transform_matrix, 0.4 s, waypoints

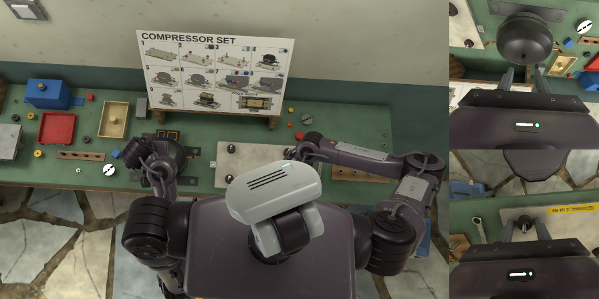R 318 -121 26, 0 0 -100, 0 100 0, 44. L 359 310 211, 41 0 -91, 0 100 0, 44. Base. Camera -20 76 1339, 32 2 -95, 6 -100 0
right matrix: -1.000 -0.004 0.001 0.318 -0.004 1.000 0.002 -0.121 -0.001 0.002 -1.000 0.026; gripper: 0.044
left matrix: -0.914 -0.002 0.406 0.359 -0.002 1.000 -0.001 0.310 -0.406 -0.002 -0.914 0.211; gripper: 0.044
base: 0.000 0.000 0.000

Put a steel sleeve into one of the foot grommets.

right matrix: -1.000 -0.005 0.002 0.319 -0.005 1.000 0.001 -0.121 -0.002 0.001 -1.000 0.059
left matrix: -0.914 -0.002 0.406 0.359 -0.003 1.000 -0.001 0.310 -0.406 -0.002 -0.914 0.211
